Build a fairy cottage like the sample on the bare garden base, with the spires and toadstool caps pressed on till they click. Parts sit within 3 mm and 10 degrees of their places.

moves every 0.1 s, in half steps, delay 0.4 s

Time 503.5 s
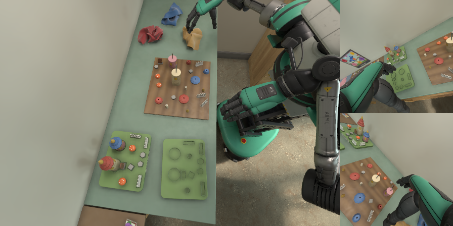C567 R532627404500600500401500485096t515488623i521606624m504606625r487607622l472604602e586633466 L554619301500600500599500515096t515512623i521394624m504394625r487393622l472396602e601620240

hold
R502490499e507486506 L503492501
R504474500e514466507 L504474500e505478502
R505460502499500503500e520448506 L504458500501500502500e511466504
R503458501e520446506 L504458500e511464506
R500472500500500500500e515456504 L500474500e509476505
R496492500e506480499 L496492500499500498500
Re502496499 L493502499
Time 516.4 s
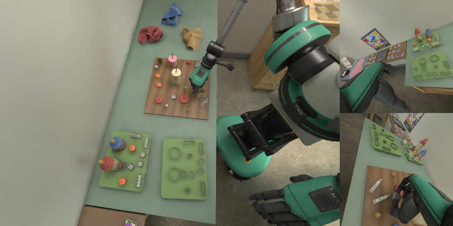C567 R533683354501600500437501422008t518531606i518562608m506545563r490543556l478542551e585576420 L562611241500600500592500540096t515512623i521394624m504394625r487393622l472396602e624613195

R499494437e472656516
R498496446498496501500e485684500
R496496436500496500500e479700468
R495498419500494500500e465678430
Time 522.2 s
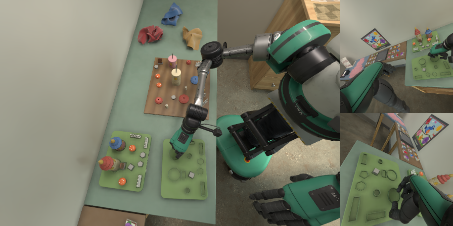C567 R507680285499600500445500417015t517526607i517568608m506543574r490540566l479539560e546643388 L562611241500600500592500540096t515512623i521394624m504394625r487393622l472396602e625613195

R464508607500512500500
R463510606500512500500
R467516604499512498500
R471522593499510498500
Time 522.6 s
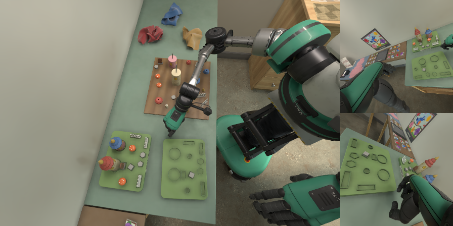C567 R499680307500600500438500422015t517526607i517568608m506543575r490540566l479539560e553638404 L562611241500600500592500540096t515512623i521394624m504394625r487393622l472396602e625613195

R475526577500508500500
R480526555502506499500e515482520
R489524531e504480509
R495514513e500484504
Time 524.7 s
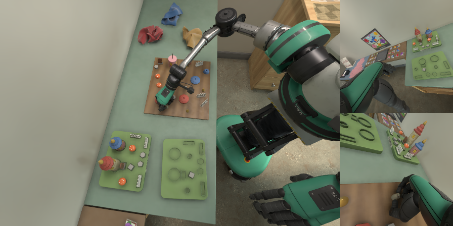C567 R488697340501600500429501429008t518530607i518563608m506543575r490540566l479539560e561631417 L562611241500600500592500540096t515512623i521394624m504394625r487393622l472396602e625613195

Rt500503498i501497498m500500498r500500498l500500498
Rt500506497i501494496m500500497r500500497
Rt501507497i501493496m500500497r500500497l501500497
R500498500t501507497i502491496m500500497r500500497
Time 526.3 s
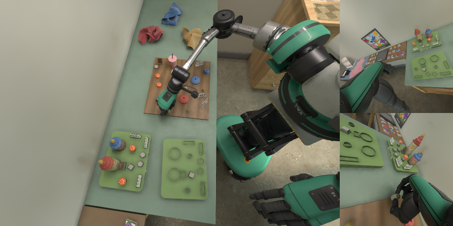C567 R492685323500600500429500429004t518532607i519559609m506543564r490541557l479541552e554632409 L562611241500600500592500540096t515512623i521394624m504394625r487393622l472396602e625613195

R523492394
R525492393
R525494393501498502500
R526500395
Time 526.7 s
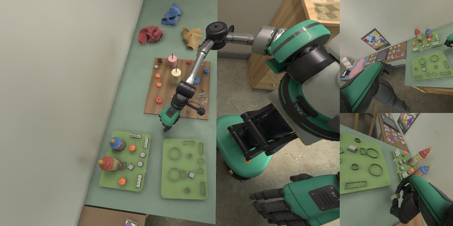C567 R497681301501600500430501429005t518532607i519559609m506544563r490542557l478542551e546637395 L562611241500600500592500540096t515512623i521394624m504394625r487393622l472396602e624613195

R526502395
R527506397
R524508396
R522510396498498501500
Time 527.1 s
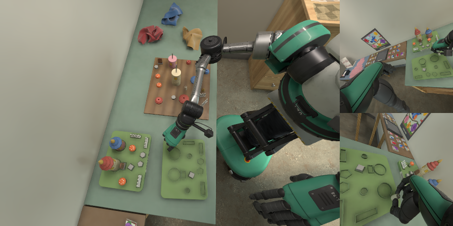C567 R502681279501600501430501428005t518532607i519559609m506544563r490542557l478542551e541639376 L562611241500600500592500540096t515512623i521394624m504394625r487393622l472396602e624613195

R523512398
R521514403t502507497i501491495m500501499r500501499
R519520420
R514522437
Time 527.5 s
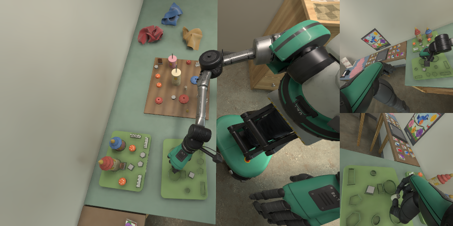C567 R507682257501600501430501428005t518532607i519559609m506544563r490542557l478542551e541640355 L562611241500600500592500540096t515512623i521394624m504394625r487393622l472396602e624613195

R507520462
R504516483500500500500
R502510495
hold
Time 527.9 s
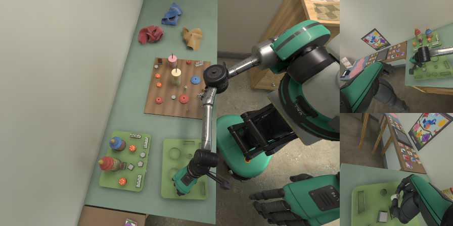C567 R511686238501600501431501428005t519532607i518559608m506545563r490543556l478542551e545639338 L562611241500600500592500540096t515512623i521394624m504394625r487393622l472396602e624613195

R500500500498500501500
hold
hold
R501504502501500502500
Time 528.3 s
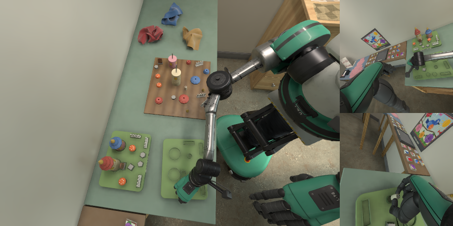C567 R512689234501600501431502428005t519532607i518559608m506545562r490543556l478542551e546639335 L562611241500600500592500540096t515512623i521394624m504394625r487393622l472396602e624613195

R501510502500500504500
R501514502500500504500
R500514500500500504500
R500514500
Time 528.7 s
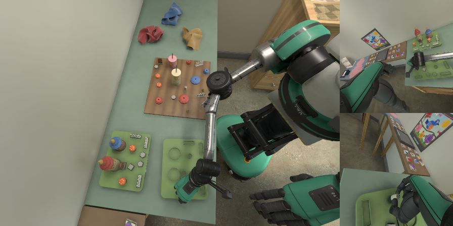C567 R512689234501600501431501428005t519532607i518559608m506545562r490543556l478542551e546640336 L562611241500600500592500540096t515512623i521394624m504394625r487393622l472396602e625613195

R500512500
R501512502t499507496
R500510500
R500508500
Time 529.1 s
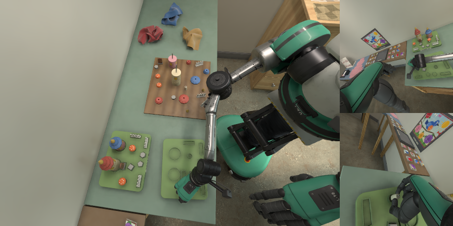C567 R512692234498600501431499428005t519532607i518559608m506545562r490543556l478542551e547641336 L562611241500600500592500540096t515512623i521394624m504394625r487393622l472396602e625613195

hold
hold
hold
R500500500t500504498i501495497
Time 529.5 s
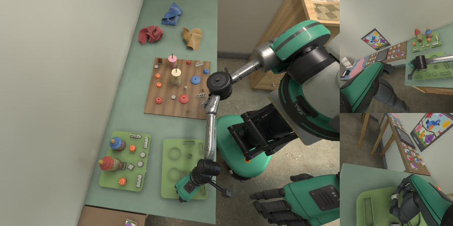C567 R512694234497600501431499428005t519532607i518559608m506545562r490543556l478542551e547642336 L562611241500600500592500540096t515512623i521394624m504394625r487393622l472396602e625613195

Rt501500500i500499500
Rt500499500i500501500
Rt500498500i500502500
Rt500497500i500503500
Rt500497500i500503500
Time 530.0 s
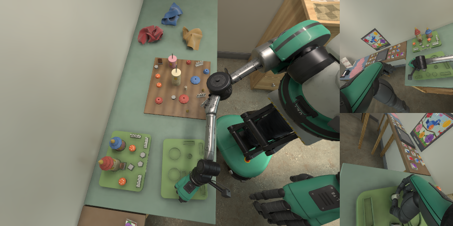C567 R512694235497600501431499428005t519532607i518559608m506545562r490543556l478542551e547642336 L562611241500600500592500540096t515512623i521394624m504394625r487393622l472396602e625613195

Rt499494501i499507500m500499504r500499504l501498502
Rt499497499i499506499m500498507l500499503
Rt499499499m500498507r500497504l501498506
Rm500500506r500499505l500499504
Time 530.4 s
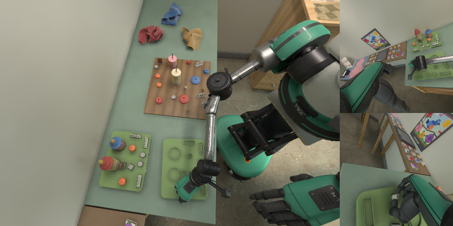C567 R512694234497600501431499428010t519529607i518562609m506545562r490543556l478542551e547642336 L562611241500600500592500540096t515512623i521394624m504394625r487393622l472396602e625613195

R500494500m500500505r500499505l500500503
R501488502r500501503l500500502
R501476502m500500502r500500502
R501466502r500500502
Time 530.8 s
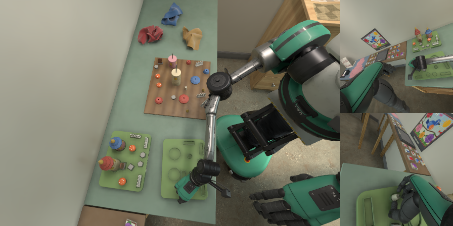C567 R512694234497600501431499428015t518526606i517568608m506543571r490540562l479539557e547642336 L562611241500600500592500540096t515512623i521394624m504394625r487393622l472396602e625613195

R499450503498498501500t499494500i499505500l501500501
R500434504494496501500t499493500i499507500
R496420511486494502500t499494500
R495414518476490506500e481496556
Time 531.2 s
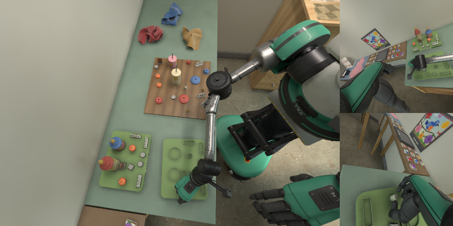C567 R512690235497600501431499428015t518526606i517568608m506543574r490540565l478539558e546640336 L562611241500600500592500540096t515512623i521394624m504394625r487393622l472396602e625613195

R490414528468486507500
R487416536464486507500
R482422543464486507500
R479428546464484507500
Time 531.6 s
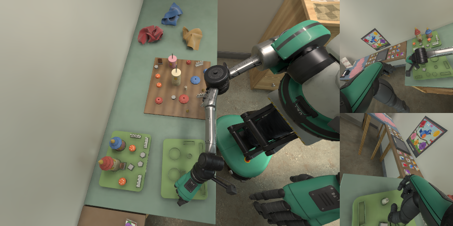C567 R511674236495599490435489425026t517519606i516575608m506543574r490540566l479539559e542637344 L562611241500600500592500540096t515512623i521394624m504394625r487393622l472396602e625613195

R480440544464484507500
R486456537466484506500
R492472526474488505500
R494488511486494502500
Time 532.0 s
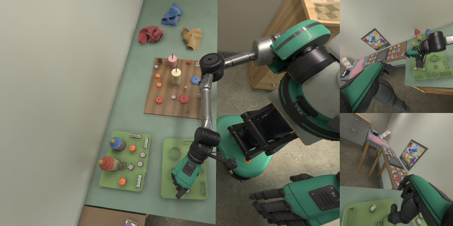C567 R508657244492593465444466424026t516519606i516575608m506543574r490540566l479539559e540638362 L562611241500600500592500540096t515512623i521394624m504394625r487393622l472396602e625613195

hold
R500502500500500500500
hold
hold
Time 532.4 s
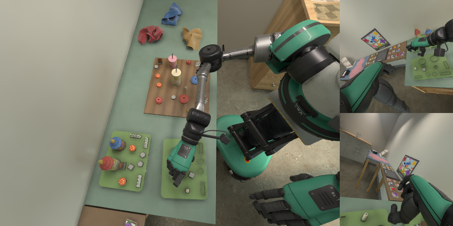C567 R506650248492585447452450428026t516519606i516575608m506543574r490540566l479539559e541640372 L562611241500600500592500540096t515512623i521394624m504394625r487393622l472396602e625613195

hold
R502498499498500496500
R503496501495502489500
R505494502490502482500
R507492506486504473500
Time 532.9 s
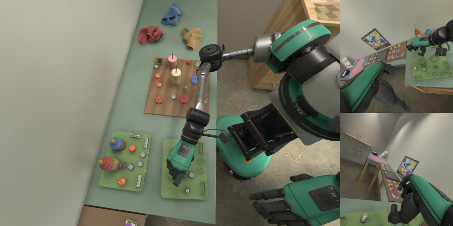C567 R506651248492585447452450428026t516519606i516575608m506543574r490540566l479539559e541640372 L562611241500600500592500540096t515512623i521394624m504394625r487393622l472396602e625613195

R510490507483504466500
R510486507480504459500e505504515
R508478509477506451500e504502518
R504472514471508443500e505506522
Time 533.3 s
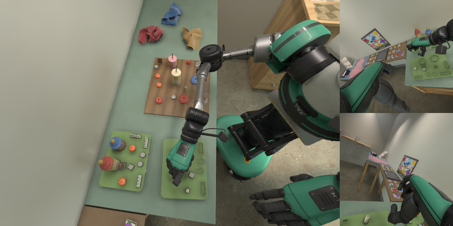C567 R507650249499582443447452431026t516519606i516575608m506543574r490540566l479539559e541641373 L562611241500600500592500540096t515512623i521394624m504394625r487393622l472396602e625613195

R504466518468508436500e508510523
R497458523465510430500e509510525
R490450528463510425500e511510526
R480448535460510419500e512510527
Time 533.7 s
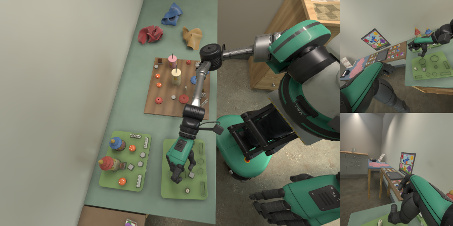C567 R509646250521569431430461440026t516519606i516575608m506543574r490540566l479539559e542642377 L562611241500600500592500540096t515512623i521394624m504394625r487393622l472396602e625613195

R470442541456512414500e513508529
R459438551452514410500e514510531
R448438560449512404500e516510532
R435442572448512401500e517508534
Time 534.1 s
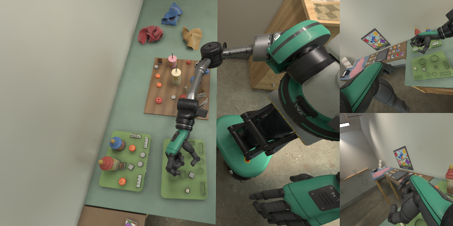C567 R509635254542532415413490453026t516519606i516575608m506543574r490540566l479539559e545644382 L562611241500600500592500540096t515512623i521394624m504394625r487393622l472396602e625613195

R425446583445512400500e517508534
R417456591441512399500e520508535
R411466600438510398500e520506535
R409478607435510397500
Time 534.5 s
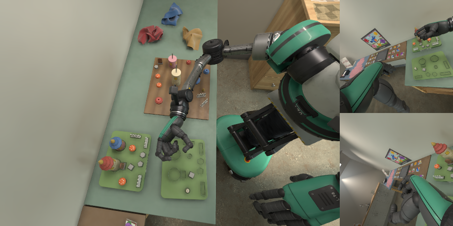C567 R499620265535473410416534457026t516519606i516575608m506543574r490540566l479539559e548646389 L562611241500600500592500540096t515512623i521394624m504394625r487393622l472396602e625613195

R411492611435510397500
R414506612432508399500
R421518613431508401500
R430532609430508404500
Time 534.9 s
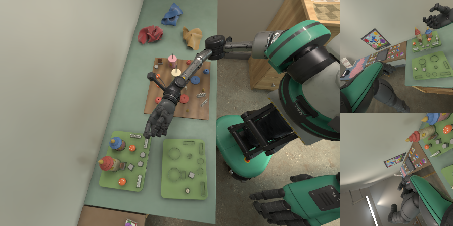C567 R479610286489428432450563441026t516519606i516575608m506543574r490540566l479539559e552647397 L562611241500600500592500540096t515512623i521394624m504394625r487393622l472396602e625613195

R441538604429508407500
R452546595429508409500e519492529
R466548587429508413500e521494528
R476552576430508415500
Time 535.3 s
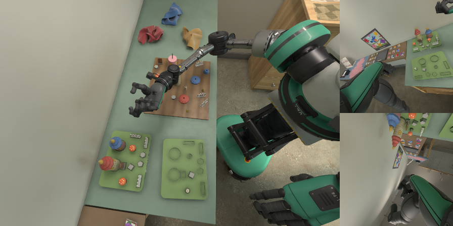C567 R459612311432433470490549413026t516519606i516575608m506543574r490540566l479539559e556646404 L562611241500600500592500540096t515512623i521394624m504394625r487393622l472396602e625613195

R488550567432508420500
R497544554436508428500
R504540544437506431500e517494519
R511534535442506436500
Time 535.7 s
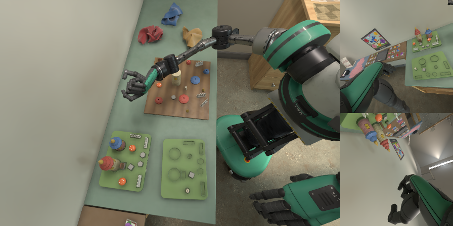C567 R449624332402482497502501400026t516519606i516575608m506543574r490540566l479539559e560643411 L562611241500600500592500540096t515512623i521394624m504394625r487393622l472396602e625613195

R516528526445506439500
R520522520450506445500
R520516515454504450500
R520512511460502454500
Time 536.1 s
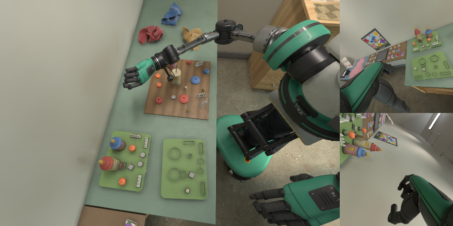C567 R449636343406534498487458410026t516519606i516575608m506543574r490540566l479539559e564641415 L562611241500600500592500540096t515512623i521394624m504394625r487393622l472396602e625613195

R520506506465502461500
R519504505470502467500
R516500502475502472500
R513498501481502476500
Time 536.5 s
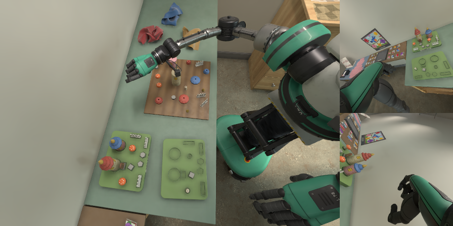C567 R453641346425564483464439430026t516519606i516575608m506543574r490540566l479539559e566638419 L562611241500600500592500540096t515512623i521394624m504394625r487393622l472396602e625613195

R511500500486502482500
R507500501491500489500
R504498500496500495500
hold
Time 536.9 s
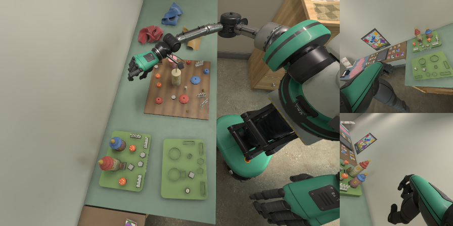C567 R458643346441575469448436443026t516519606i516575608m506543574r490540566l479539559e567636420 L562611241500600500592500540096t515512623i521394624m504394625r487393622l472396602e625613195

hold
R500500500
hold
R501496502499500498500
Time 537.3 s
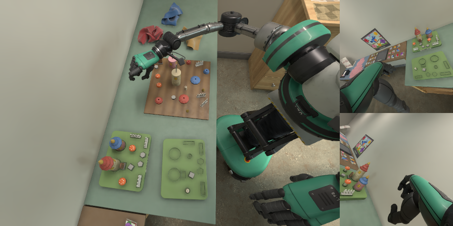C567 R459643346447577465443437447026t516519606i516575608m506543574r490540566l479539559e568636421 L562611241500600500592500540096t515512623i521394624m504394625r487393622l472396602e625613195

R503488507501500497500
R506486524506498493500
R512496543511498484500
R516510563514496477500
R521526578518496472500
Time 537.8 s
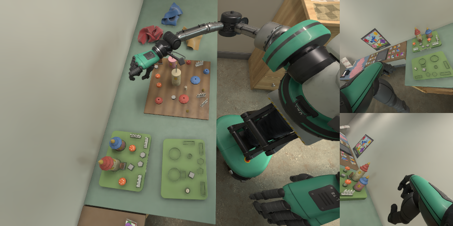C567 R459642347447578465442437447026t516519606i516575608m506543574r490540566l479539559e568635421 L562611241500600500592500540096t515512623i521394624m504394625r487393622l472396602e625613195

R524540585521494469500
R527552586523494468500
R525562583521494469500
R524572579520496471500
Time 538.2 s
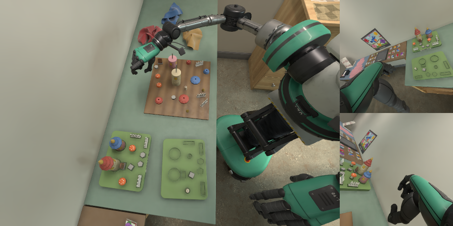C567 R463644359460587472436452440026t516519606i516575608m506543574r490540566l479539559e570628425 L562611241500600500592500540096t515512623i521394624m504394625r487393622l472396602e625613195

R522580571519496474500
R520588566520496476500
R518592556517496479500
R516596546514498483500
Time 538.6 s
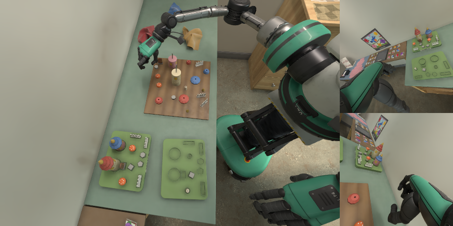C567 R469657376481597485430476432026t516519606i516575608m506543574r490540566l479539559e572623427 L562611241500600500592500540096t515512623i521394624m504394625r487393622l472396602e625613195

R511594535510498487500
R507582521508498492500
R502564510
R502542505502500499500
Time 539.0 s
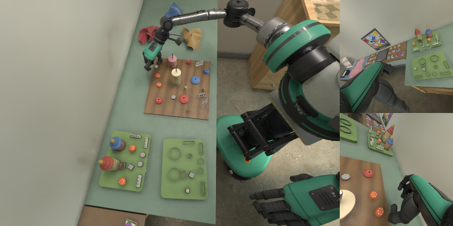C567 R473676389496600496430495429026t516519606i516575608m506543574r490540566l479539559e572628426 L562611241500600500592500540096t515512623i521394624m504394625r487393622l472396602e625613195

R501524502
R500508500
hold
hold
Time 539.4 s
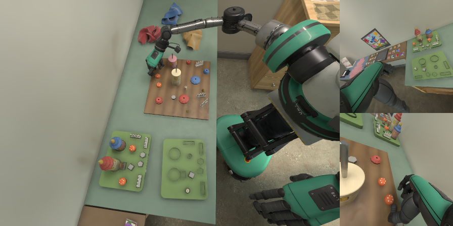C567 R474691392500600499431500428026t516519606i516575608m506543574r490540566l479539559e571634424 L562611241500600500592500540096t515512623i521394624m504394625r487393622l472396602e625613195

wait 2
R500506500
R500516500502500499500
R502526499
R502532499
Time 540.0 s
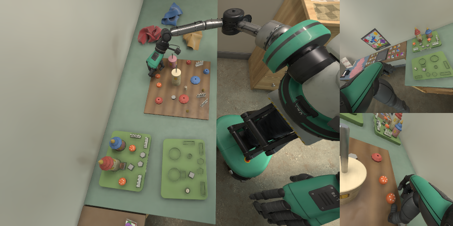C567 R474692392500600499430499428026t516519606i516575608m506543574r490540566l479539559e571635423 L562611241500600500592500540096t515512623i521394624m504394625r487393622l472396602e625613195

R502530499
R500522500t500503500i500497500
R500512500t501505500i501495500
R500506500i501495500
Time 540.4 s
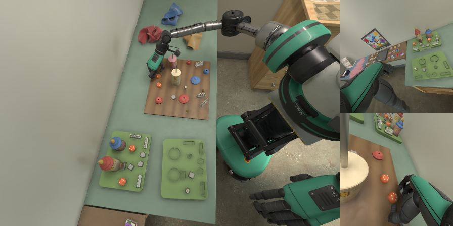C567 R474697392500600500430500428026t516519606i516575608m506543574r490540566l479539559e571637422 L562611241500600500592500540096t515512623i521394624m504394625r487393622l472396602e625613195

Rt500502500i500495500
R500500500t500501500i501495500
Rt500502500i501495500
Rt500500499i500499500
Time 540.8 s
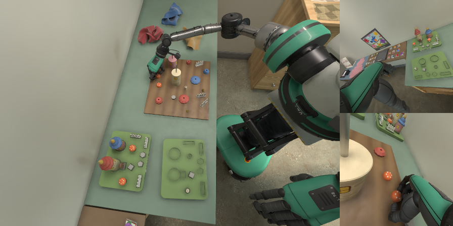C567 R474700392500600500430500428020t517523606i517571608m506543574r490540566l479539559e571639422 L562611241500600500592500540096t515512623i521394624m504394625r487393622l472396602e625613195

Rt500504498i500497498m500500498r500500498l500500499
Rt500507498i501493497m500500497r500500497l500500497
Rt500508498i501492497m500500497r500500497
Rt501509498i502490497m500500497r500500497l501500498
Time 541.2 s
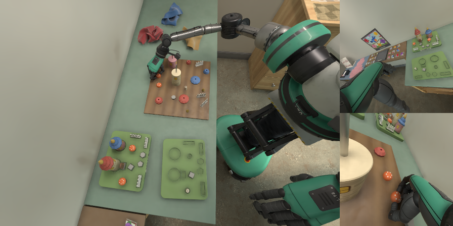C567 R474700392500600500430500428017t517523606i518567608m506543574r490540566l479539559e570639422 L562611241500600500592500540096t515512623i521394624m504394625r487393622l472396602e625613195

R500498500m500500497r500500497l501501498
R500492500i502490496m500500497r500500497l501501498
R501484497m500500497r500500497l500500498
R505468487t500509496m500500497r500500497l500500498e503474512
